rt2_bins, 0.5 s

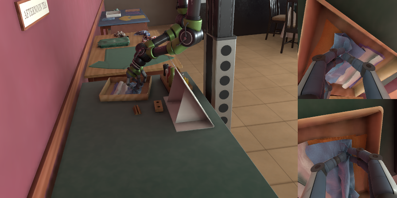R 364 -177 25, -18 6 -98, -94 27 19, 3, tips 0 -10 141, 12 9 144, -12 11 143. L 428 -22 54, 12 -10 -99, 96 26 9, 0, tips 0 -3 143, 12 -14 146, -12 -15 144. Base. Camera 467 1622 743, -7 -90 -42, -99 11 -7

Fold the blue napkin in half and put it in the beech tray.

0 128 128 128 128 126 128 234 128 122 132 128 132 131 128 131 131 128 128 128 128 128 128 255 128 128 128 128 128 128 128 128 128 128 128 128
